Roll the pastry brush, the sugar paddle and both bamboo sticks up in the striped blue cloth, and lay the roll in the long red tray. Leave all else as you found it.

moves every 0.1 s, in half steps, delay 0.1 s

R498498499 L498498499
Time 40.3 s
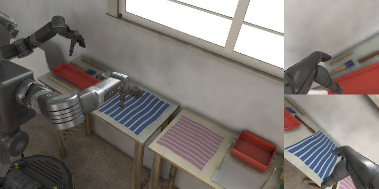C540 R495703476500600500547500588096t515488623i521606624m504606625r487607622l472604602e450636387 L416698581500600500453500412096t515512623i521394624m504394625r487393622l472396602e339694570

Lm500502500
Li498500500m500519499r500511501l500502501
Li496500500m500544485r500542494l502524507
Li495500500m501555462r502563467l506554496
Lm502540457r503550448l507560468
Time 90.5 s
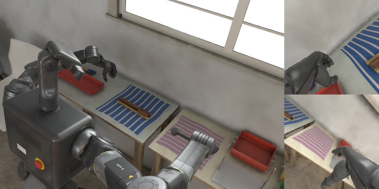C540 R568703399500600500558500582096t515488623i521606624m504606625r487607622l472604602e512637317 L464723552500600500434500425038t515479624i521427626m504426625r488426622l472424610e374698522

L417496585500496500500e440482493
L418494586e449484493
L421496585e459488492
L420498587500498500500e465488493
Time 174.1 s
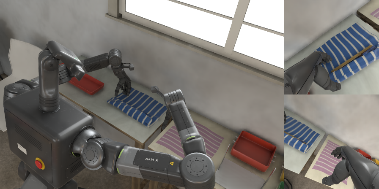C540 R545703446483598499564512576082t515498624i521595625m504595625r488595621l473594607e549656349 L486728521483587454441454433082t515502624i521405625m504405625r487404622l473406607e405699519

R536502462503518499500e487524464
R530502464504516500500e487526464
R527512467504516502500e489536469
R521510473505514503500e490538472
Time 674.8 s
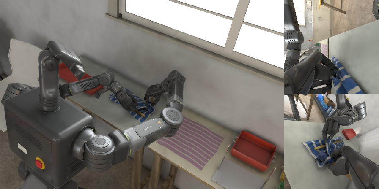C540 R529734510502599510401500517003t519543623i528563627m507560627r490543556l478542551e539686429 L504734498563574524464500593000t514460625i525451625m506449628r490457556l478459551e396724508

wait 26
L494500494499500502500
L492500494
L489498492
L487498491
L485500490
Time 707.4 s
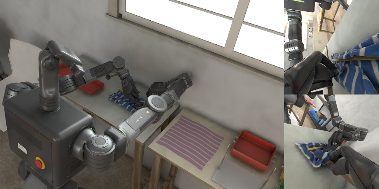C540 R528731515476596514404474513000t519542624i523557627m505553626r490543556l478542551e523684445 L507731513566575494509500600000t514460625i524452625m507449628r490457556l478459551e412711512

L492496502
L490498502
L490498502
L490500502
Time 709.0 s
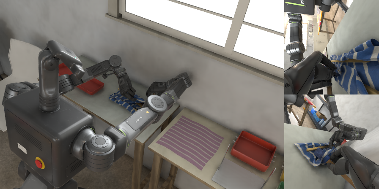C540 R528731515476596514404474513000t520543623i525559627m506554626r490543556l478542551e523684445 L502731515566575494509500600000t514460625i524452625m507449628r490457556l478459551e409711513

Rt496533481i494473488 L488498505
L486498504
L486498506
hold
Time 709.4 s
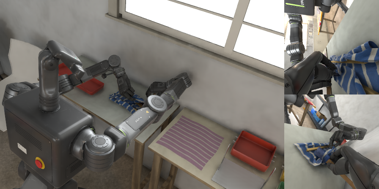C540 R527731515476596514404474513000t520544623i524560627m505553626r490543556l478542551e523684445 L501731516566575494509500600000t514460625i524452625m507449628r490457556l478459551e407712513

Rt494532481i494472486
hold
hold
hold
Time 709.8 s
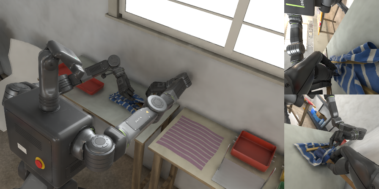C540 R527731515476596514404474513000t520544623i524560627m505553626r490543556l478542551e523684445 L501731516566575494509500600000t514460625i524452625m507449628r490457556l478459551e407712513

hold
hold
Rt493531482
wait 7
Rt492531482i494471487
hold
hold
hold
hold
Rt491530482i494471486
hold
hold
hold
hold
hold
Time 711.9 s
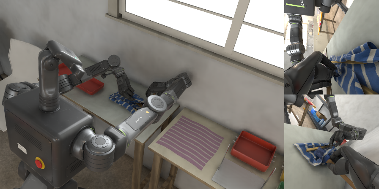C540 R527731515475596514404474513000t520544623i524560627m505553626r490543556l478542551e523684445 L501731516566575494509500600000t514460625i524452625m507449628r490457556l478459551e407712513

hold
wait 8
R506496489e491496509 L491498504
hold
R507496488e504500497 L490498506
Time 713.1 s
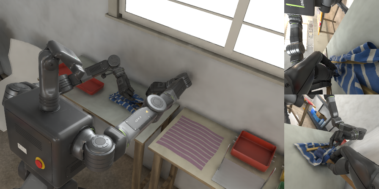C540 R527731515475596514404473513000t519544623i524559627m505553626r490543556l478542551e522684445 L500731516566575494510500600000t514460625i524452625m507449628r490457556l478459551e407712513

R509496487e522506484 L490498506
R510496485e522508484 L490500506
R510498485t491529483i494473488 L490500506
R509496487
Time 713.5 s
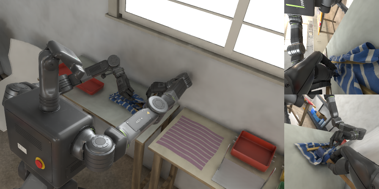C540 R528731515476596514404474513000t520545623i524560627m505553625r490543556l478542551e524684444 L500731516566574494510500600000t514460625i524452625m507449628r490457556l478459551e407712513

R507496486m499484490 L490498506
R508496484 L487500507
Re493494505
R508498484e479488518 L487500507
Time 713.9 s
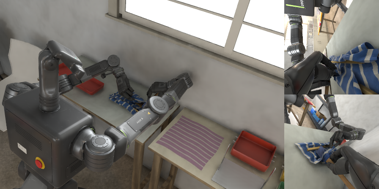C540 R529731515476596514404474513000t522545622i524562628m507552625r490543556l478542551e524684444 L500731517567574493510500600000t514460625i524452625m507448628r490457556l478459551e407712513

R507496483e472484523
Re485492512 L486500509
Rm498486492
hold
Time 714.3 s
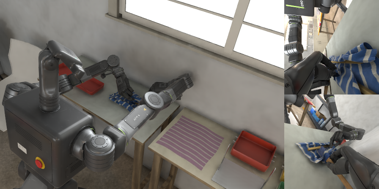C540 R529731515475596515405473514000t523546622i524562628m507551624r490543556l478542551e519682448 L500732517567574493510500600000t514460625i524451625m507448628r490457556l478459551e406712513

hold
hold
Rm500488494
hold
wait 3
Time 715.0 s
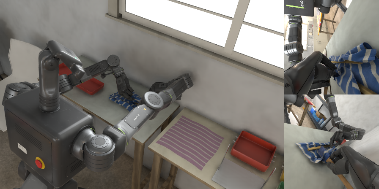C540 R529731515476596515405474514000t523546622i524563628m504550624r490543556l478542551e519682448 L500732517567574493510500600000t514460625i524452625m507448628r490457556l478459551e406712513

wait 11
Ri494469486m501490494
hold
hold
Rt487528484i495468486m499492496
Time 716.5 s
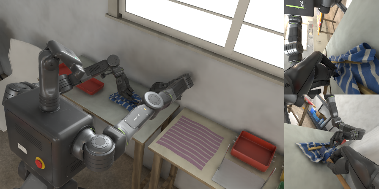C540 R529731514476596514404474514000t524547622i523563628m507549624r490543556l478542551e519682448 L499732517567574494510500600000t514460625i524452625m507448628r490457556l478459551e406712514

hold
hold
R506498489498500499500e538516470 L495496502
R506498489498502499500e564528448 L498494499
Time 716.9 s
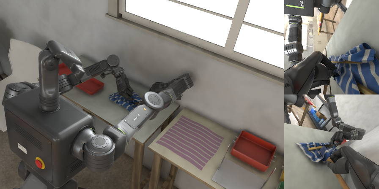C540 R529731514476596514404474513000t525547622i523563628m508549624r490543556l478542551e519682448 L499732517567574494510500600000t514460625i524452625m507448628r490457556l478459551e406712514

R504500484498504499500e569532439 L504492497
R504496484502508501500e549522451 L506490497
R503496486500512500500e536518458 L505490496
R502496488500514500500t486528482i495469486m498493496 L503492495
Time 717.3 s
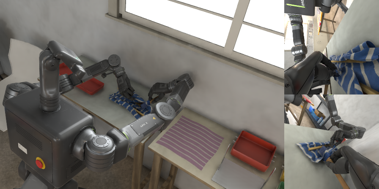C540 R530731513477596515405474518000t525547622i523563628m508549625r490543556l478542551e531687438 L501731517566575494509500600000t514460625i524452625m507448628r490457556l478459551e407712514

R503498490500516500500 L503494495
R504496493502516501500 L507490495
R504498493499518502500i494468485m498492495 L508490493
R502496492499518502500i493467484m498491494 L508492493
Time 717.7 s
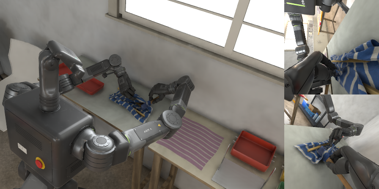C540 R531731512479596517408474529000t523546622i524562628m507551625r490543556l478542551e538690430 L502730516566575494509500600000t514460625i524452625m507449628r490457556l478459551e408711513

R501496494500518500500 L508492493
R501498494500518500500t489528483i493471487m500485491 L506492494
R501498494500518500500i493473488m500481490 L502494496
R501496494500518500500t491527484i492472487m501478488
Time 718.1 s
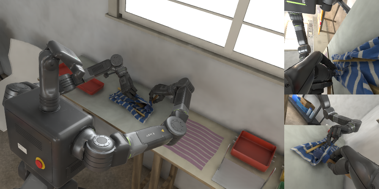C540 R531731512480596519412474540000t518546622i526560627m503557628r490543556l478542551e542692423 L504729514566575494509500600000t514460625i524452625m507449628r490457556l478459551e410711513

R501496494500518500500
R501498494498518499500
R499498493498518499500e514498473
R499498493498518499500
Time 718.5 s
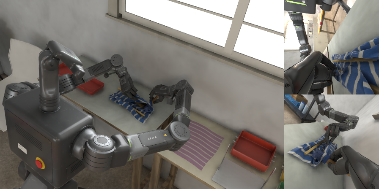C540 R532731511483596520418475551000t518546622i526559627m506558628r490543556l478542551e545694417 L504729514566575494509500600000t514460625i524452625m507449628r490457556l478459551e410711513

R501496494500518500500
R501496494500518500500t493527484m499477486
R501496494499518497500
R501498494498518499500
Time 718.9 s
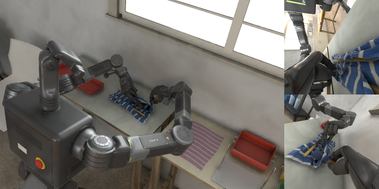C540 R532730510486597522425476561000t517545622i526558627m506558628r490543556l478542551e548693412 L504729514566575494509500600000t514460625i524452625m507449628r490457556l478459551e411711513

R501498494498518499500
R501498494500518500500
R502496492500518500500t495528485m499476486
R502496492498518499500
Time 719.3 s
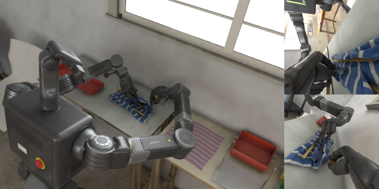C540 R532730509489597522433477570000t517545623i526558627m506558628r490543556l478542551e550693408 L504729514566575494509500600000t514460625i524452625m507449628r490457556l478459551e411711513

R502498492498518499500
R501498494498518499500
R501498494498518499500
R501496494500518500500e508486484
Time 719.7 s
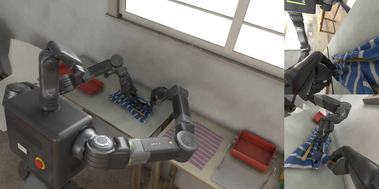C540 R533730508492597522442478578000t517544623i526557627m506557628r490543556l478542551e551692404 L504729514566575494509500600000t514460625i524452625m507449628r490457556l478459551e411711513

R501496494500518500500m499476485
R501498494498518499500
R499496493498518499500
R499498493498518499500t496528484
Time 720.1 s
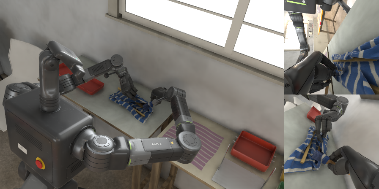C540 R533730508495597522452479585000t517544623i526557627m506557628r490543556l478542551e553690401 L504729514566575494509500600000t514460625i524452625m507449628r490457556l478459551e411711513

R501498494500518500500
R501498494498518499500
R501496494498518499500t497528484m499475484
R499496493498518499500
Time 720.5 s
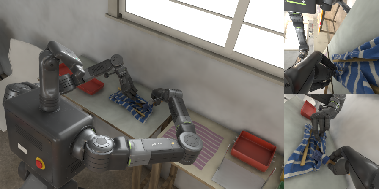C540 R533730507498598521463479591000t517544623i526557627m506557628r490543556l478542551e554688398 L504729514566575494509500600000t514460625i524452625m507449628r490457556l478459551e411711513

R499498493500518500500
R498498495500520500500
R498498495500520500500t498529485i492475487
R499498493498518499500
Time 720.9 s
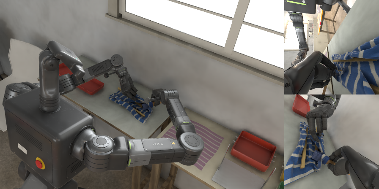C540 R533730506501598521475480595000t517544623i526556626m505557628r490543556l478542551e554686397 L504729514566575494509500600000t514460625i524452625m507449628r490457556l478459551e411711513

R499498493498518499500e501490498
R499498493497518501500
R498498495499518502500
R498498495500518500500
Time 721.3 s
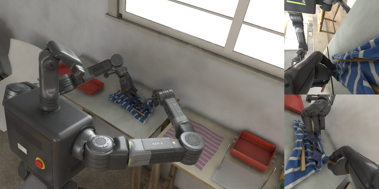C540 R533730505503598519487481597000t517543623i525556626m505556627r490543556l478542551e555685396 L504729514566575494509500600000t514460625i524452625m507449628r490457556l478459551e411710513

R498498495498518499500
R499498493498520499500
R497498494497520501500
R497500494500518500500
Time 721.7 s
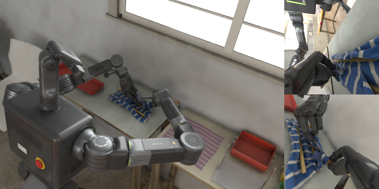C540 R533730504505598518499482598000t517543623i525556626m505556627r490543556l478542551e555685396 L504729514566575494509500600000t514460625i524452625m507449628r490457556l478459551e411711513

R497500494500518500500t499530484i493474487m499476484
R498498495500518500500
R497496496497518501500
R498496495497516501500
